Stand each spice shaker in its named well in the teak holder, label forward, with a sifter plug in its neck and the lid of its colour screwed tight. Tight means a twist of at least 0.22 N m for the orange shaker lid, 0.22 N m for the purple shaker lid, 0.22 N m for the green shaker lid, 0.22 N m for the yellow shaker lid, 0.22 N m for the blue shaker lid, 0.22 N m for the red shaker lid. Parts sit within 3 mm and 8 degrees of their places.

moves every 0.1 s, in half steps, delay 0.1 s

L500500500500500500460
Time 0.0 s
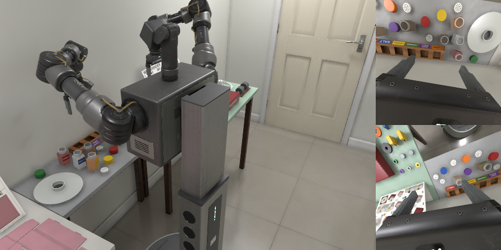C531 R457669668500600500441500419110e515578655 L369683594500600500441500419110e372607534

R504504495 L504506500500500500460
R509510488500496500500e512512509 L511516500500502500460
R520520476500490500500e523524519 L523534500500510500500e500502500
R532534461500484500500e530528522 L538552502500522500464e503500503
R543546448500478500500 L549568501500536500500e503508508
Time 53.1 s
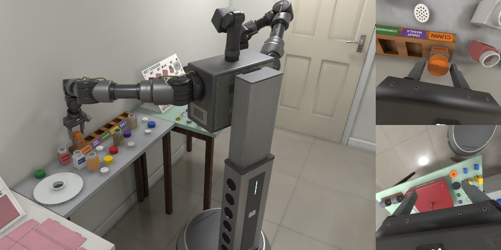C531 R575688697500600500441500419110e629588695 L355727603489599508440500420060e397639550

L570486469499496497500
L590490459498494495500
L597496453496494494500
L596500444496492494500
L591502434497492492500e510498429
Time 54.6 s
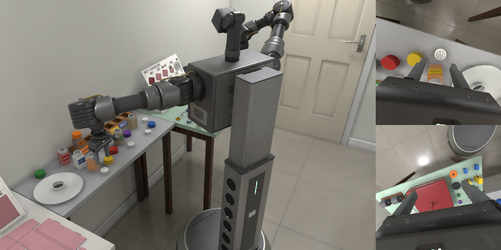C531 R575688697500600500441500419110e629588695 L398737556499600500456500410060e406641503

L501524496
hold
hold
hold
hold
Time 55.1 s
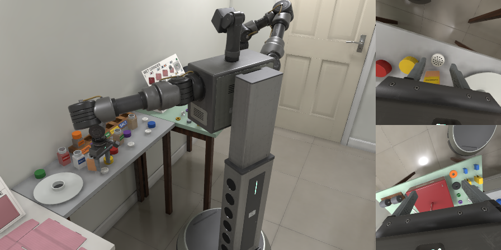C531 R575688697500600500441500419110e629588695 L398741555500600500456500410060e406641504

hold
hold
L499514502
L499528502
L499532502
L499528502
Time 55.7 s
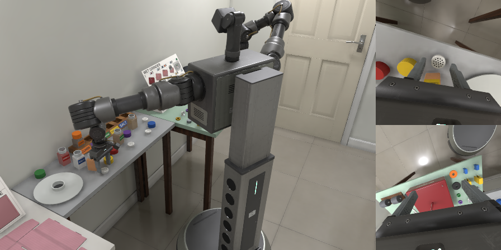C531 R575688697500600500441500419110e629588695 L398746556500600500456500410060e405643506

L500516500
L501506498
hold
L502500501500500500462
hold
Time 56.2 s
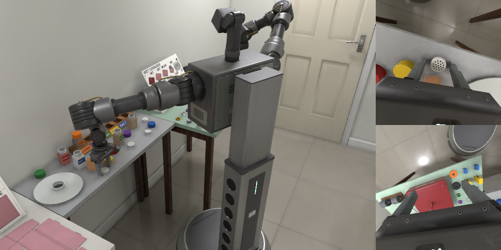C531 R575688697500600500441500419110e629588695 L398748556500600500456500410060e405643506

L500500500
hold
hold
hold
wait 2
L500484500
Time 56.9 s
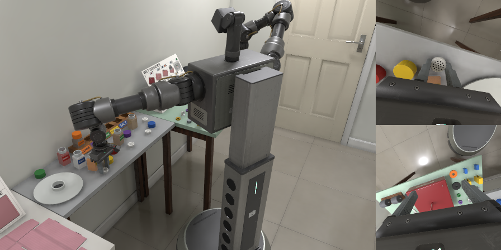C531 R575688697500600500441500419110e629588695 L398748556500600500456500410035e405643506

L499466502
L497438501500496500500
L497416501500494500500
L490406505500492500500
L484412509498492499500
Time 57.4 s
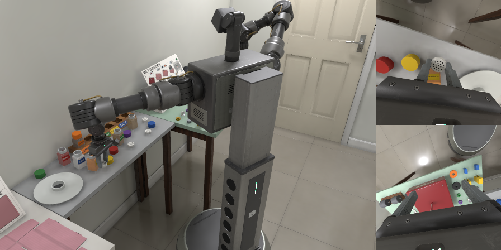C531 R575688697500600500441500419110e629588695 L397734556500600501459500409035e407639501

L476432512498492499500
L469454514498494499500
L458476520498494499500
L450490526500496500500e483494532
L454502521e484492530
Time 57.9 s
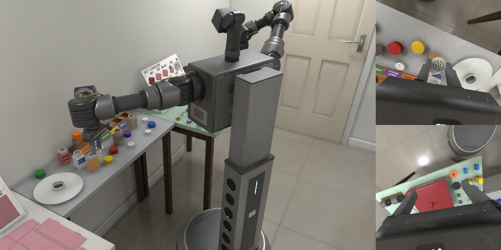C531 R575688697500600500441500419110e629588695 L389720560500600500464500407035e404637506

L464506516500498500500
L482506508
L495502502
hold
hold
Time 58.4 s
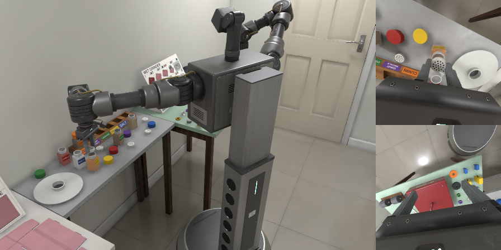C531 R575688697500600500441500419110e629588695 L383721563500600500465500406035e403636510

hold
hold
hold
L501510498
L503520499
L502526501
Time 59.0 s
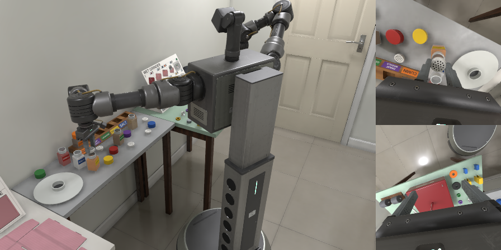C531 R575688697500600500441500419110e629588695 L383723563501600500465500406035e403637510

L499524502
L500522500
L500516500
L500510500
hold
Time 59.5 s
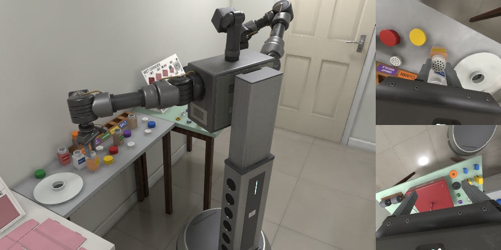C531 R575688697500600500441500419110e629588695 L383728563500600500465500406035e403638511

hold
hold
L498502499
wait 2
L500502500
L500502500500500500525
hold
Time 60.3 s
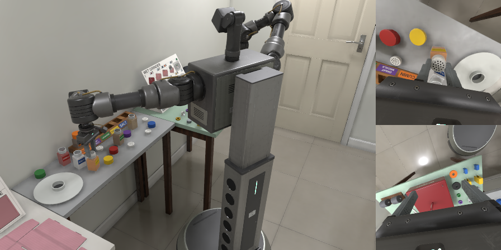C531 R575688697500600500441500419110e629588695 L383728563500600500465500406035e403638511

hold
hold
hold
hold
L502494501
L501482503
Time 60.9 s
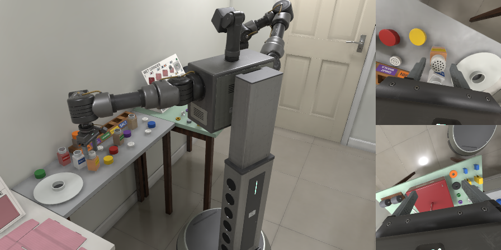C531 R575688697500600500441500419110e629588695 L383728563500600500465500406060e403638511

L506468507502508501500
L518456513500526500500
L531454525500544500500
L543468538500560500500
Re500500500 L548490544500570500500e488484532
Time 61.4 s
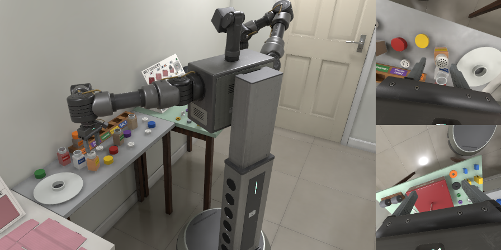C531 R575688697500600500441500419110e629588695 L388719567500600500445500416060e402636511

L546510541500572500500e490480537
L538526534500572500500
L529546524500576500500
L518564515500580500500
L508582507500584500500
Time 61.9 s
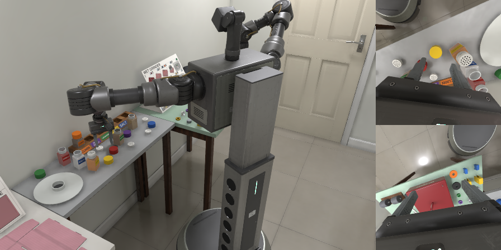C531 R575688697500600500441500419110e629587696 L398725576500600500405500469060e400636520

L502586501500576500500
L500566500500548500500
L501540498500522500500
hold
L500502500
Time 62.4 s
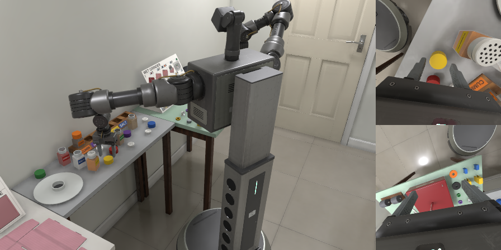C531 R575688697500600500441500419110e629587696 L399742576500600499401500514060e399642524

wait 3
L500500500
hold
hold
L500508500
L499516502
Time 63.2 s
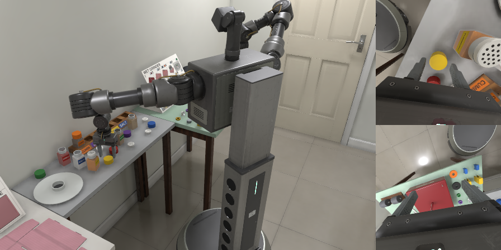C531 R575688697500600500441500419110e629587696 L399742576500600500401500514060e399642524

L499524502
L499528502
L500526500
L500518500
L502508501
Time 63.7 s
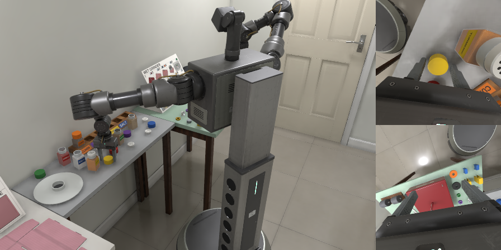C531 R575688697500600500441500419110e629587696 L398748577500600500401500514060e399645526

hold
hold
L500500500500500500473
hold
hold
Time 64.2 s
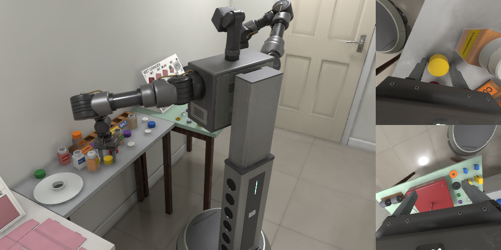C531 R575688697500600500441500419110e629587696 L399749577500600500401500514046e399645527

hold
hold
hold
L501486498
L501470498500496500500
L498444499502472501500
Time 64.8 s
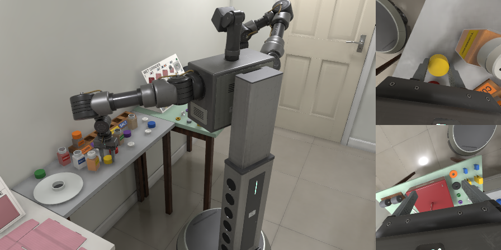C531 R575688697500600500441500419110e629587696 L399746577500600500401500513046e399644525

L496424499500442500500
L496418494501420498500
L493420491498408499500e502466477
L488430487498408499500
L480442484498414499500
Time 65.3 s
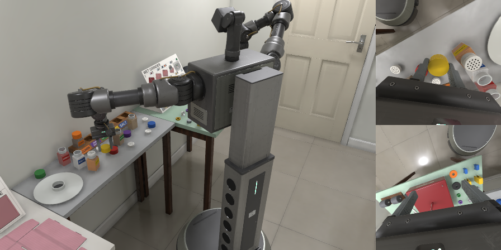C531 R575688697500600500441500419110e629588695 L397726575500600500415500448046e400636519

L474458477501424498500
L468470471500430500500
L457486460500430500500
L449496455500432500500
L457504460500452500500
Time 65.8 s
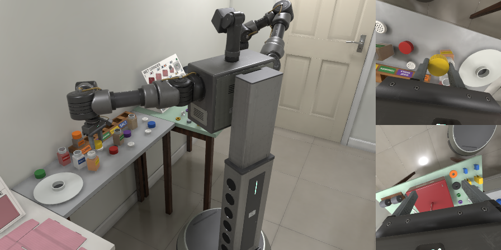C531 R575688697500600500441500419110e629588695 L387720567500600500465501406046e403636511

L474508473500476500500
L488506487
hold
L500498500499500502500
hold
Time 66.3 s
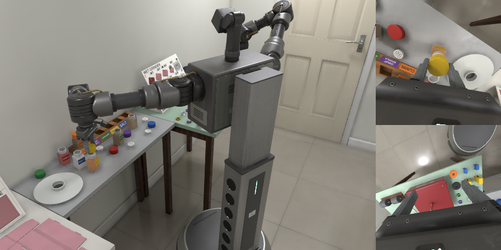C531 R575688697500600500441500419110e629588695 L383721563500600500475500403046e403636509

hold
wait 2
L499514502
L499526504
L499532502
L500532500
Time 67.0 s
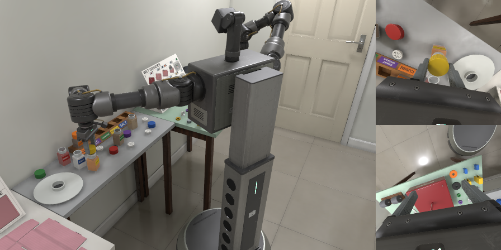C531 R575688697500600500441500419110e629588695 L383724563500600500475500403046e403637510

L500530500500500500500
L500524500
L500514500
hold
hold
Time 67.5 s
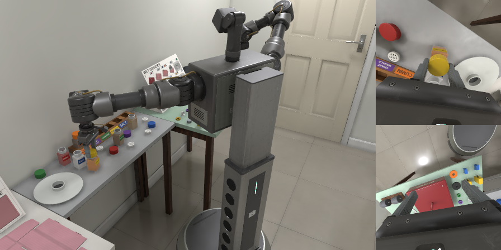C531 R576688697499600500441500419110e629588695 L383728563499600500475500403046e403638511

hold
hold
hold
L500514500501528498500e499498502
L500514500501560498500e499494502
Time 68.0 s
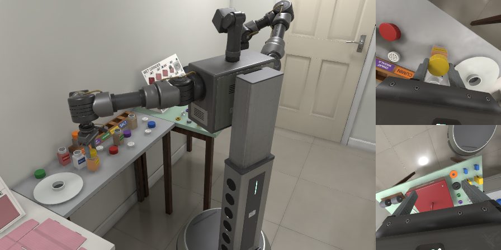C531 R576688697500600500441500419110e629588695 L383728563500600500469500405046e403638511

L500514500500588500500
L500514500500606500500
L500514500501616498500
L500514500501618498500
L500514500500618500500
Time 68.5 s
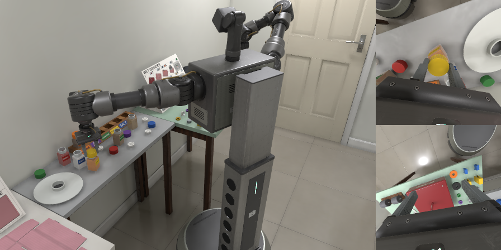C531 R576688697500600500441500419110e629588695 L383729563500600500406500467046e402637511

L500514500500618500500e497496503
L500514500500618500500
L500514500500618500500
L500514500500618500500
L500514500500618500500
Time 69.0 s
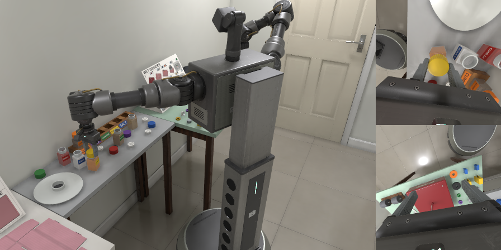C531 R576688697500600500441500419110e629587695 L383729563500600500425500566046e402636511

L500514500500616500500
L500514500500618500500
L500514500500618500500e497496501
L500514500500618500500e499494502
L500514500501618498500e499496504
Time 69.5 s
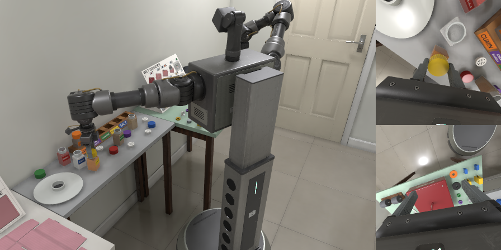C531 R576688697500600500441500419110e629588695 L383729563499600500519500598046e402636512

L501514498501618498500
L501514498501618498500
L501514498500618500500
L501514498500620500500
L500514500501618498500
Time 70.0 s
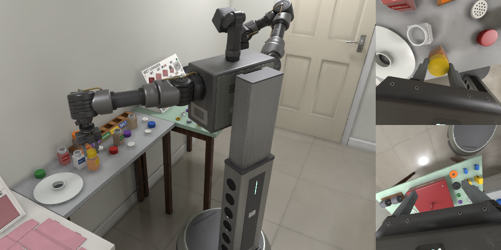C531 R576688697500600500441500419110e629588695 L383729563499600500595501532046e402635512

L500514500501616498500e497496501
L501514498500618500500e499492502
L500514500500620500500
L500514500500616500500
L498512499501600498500
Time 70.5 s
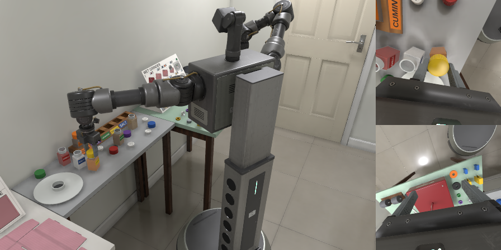C531 R576688697500600500441500419110e629588695 L383729563500600500576500435046e402634512

L499510497501578498500
L501508498500546500500
L501504498
L500504500500504500500
hold
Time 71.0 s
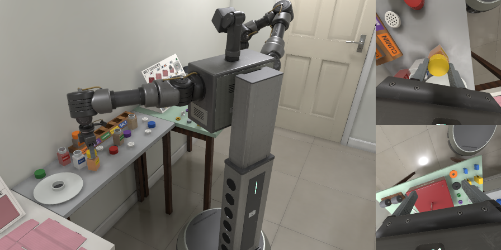C531 R575688697500600500441500419110e629588695 L383729563500600500547500412046e402634512

hold
hold
hold
L500500500
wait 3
L500500500500500500515
L500500500500500500510
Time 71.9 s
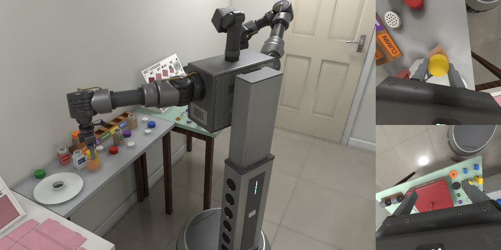C531 R575688697500600500441500419110e629588695 L383729563500600500547500412046e402634512

hold
hold
L500500500500490500500
L500500500500466500500
L501500498500436500500
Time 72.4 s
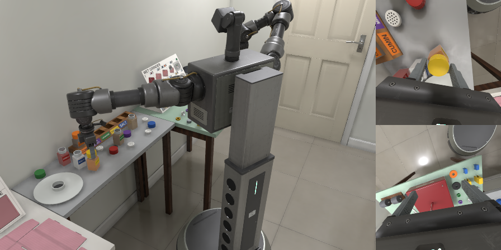C531 R575688697500600500441500419110e629588695 L383729563500600500556500417056e402634512

L501500498500410500500
L500500500500396500500
L500500500500388500500
L500500500500386500500
Re500500500 L500500500500388500500e499498502
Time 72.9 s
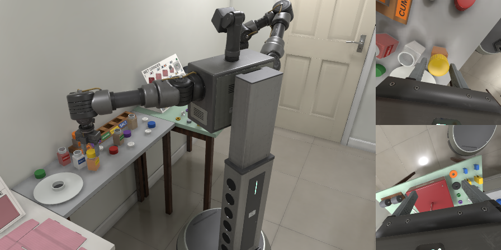C531 R575688697500600500441500419110e629588695 L383729563500600500600500493056e402636511

L500500500500388500500
L502500501500388500500
L503500499500386500500
L500500500500388500500
L500500500500388500500
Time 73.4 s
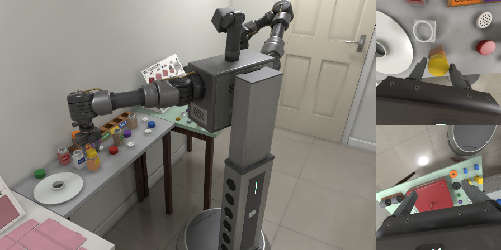C531 R575688697500600500441500419110e629588695 L383729563500600500559500581056e402636511

L500500500500388500500e497498501
L500500500500386500500
L499500502500386500500
L500500500500388500500
L500500500500388500500
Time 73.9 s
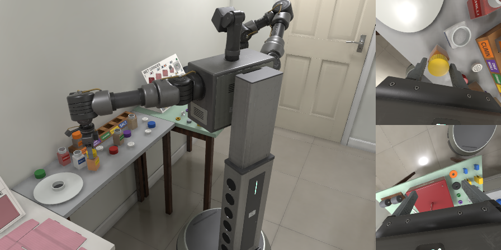C531 R575688697500600500441500419110e629587696 L383729564500600500462500592056e402637511

L502500501500388500500
L502500501500388500500e497498501
L500500500501388498500
L500498500501388498500
L500500500500388500500
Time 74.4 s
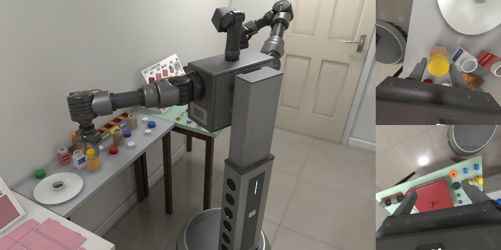C531 R575688697500600500441500419110e629587695 L383729564500600500402500517056e402637511

L500500500500386500500
L500500500500388500500
L502500501500388500500e497498501
L502500501500388500500
L500498500501388498500
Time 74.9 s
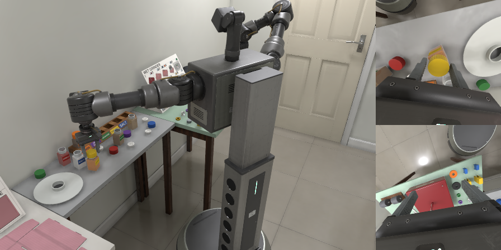C531 R575688697500600500441500419110e629587695 L384729564500600500434500425056e402637511

L500500500501396498500
L500500500500412500500
L500500500500434500500
L500500500500466500500
hold
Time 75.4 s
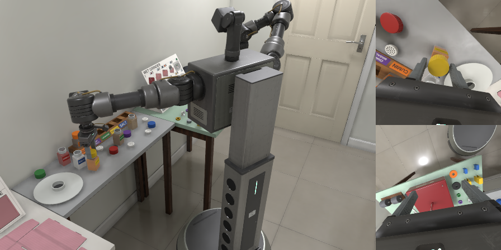C531 R575688697500600500441500419110e629587695 L383729564500600500496500400056e403638511

hold
L500500500500502500477
hold
hold
hold
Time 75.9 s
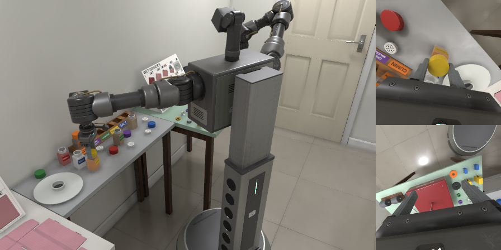C531 R575688697500600500441500419110e629587695 L383729564500600500496500400046e403638511

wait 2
L502506501
L502510501500504500500
L500512500500526500500
L500512500501554498500
L500512500500584500500e497496503
L500512500500604500500e496492505
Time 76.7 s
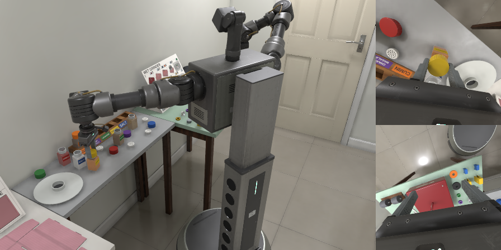C531 R576688697500600500441500419110e629587695 L383729564500600500471500404046e402638511

L500512500500612500500
L500512500500614500500
L500512500500614500500
L500512500500614500500
L502512501500614500500
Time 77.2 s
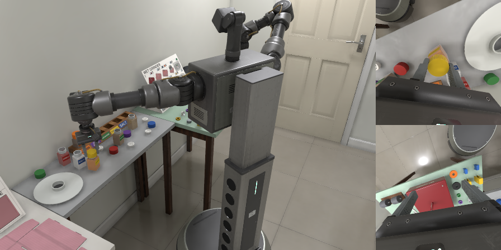C531 R576688697500600500441500419110e629588695 L383729564500600500404500473046e402637512

L502512501500614500500
L501512498500614500500
L501512498500614500500e501496498
L501512498500614500500e499494502
L501512498500614500500
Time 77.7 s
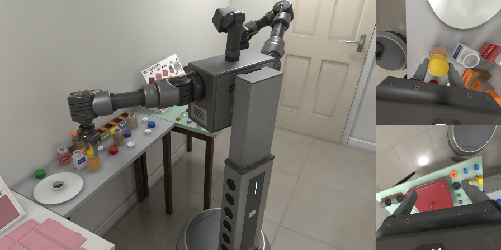C531 R576688697500600500441500419110e629587695 L384729564500600500426500567046e402636512

L501512498501614498500
L501512498501614498500
L501512498500616500500
L501512496500614500500
L501512496501614498500e499494497
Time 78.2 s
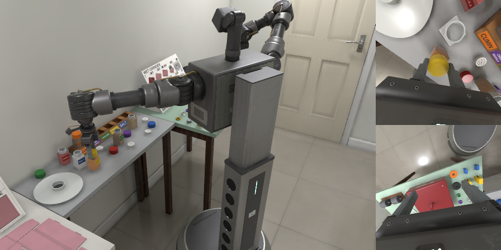C531 R576688697500600500441500419110e629587695 L384730564500600500518500598046e402636512

L501512496501614498500
L501512496501614498500
L500512496501614498500
L500512496501614498500
L500512496500614500500
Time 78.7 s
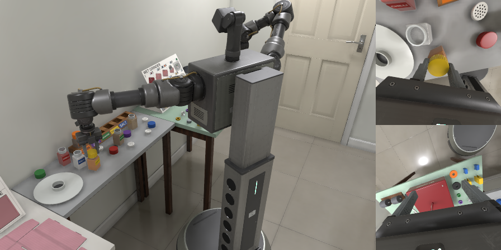C531 R576688697500600500441500419110e629588695 L384730564500600500593500536046e402636512

L500512496500614500500
L500512496498614499500e501494503
L500512496498612499500e498492506
L500512496498610499500
L498510495498596499500
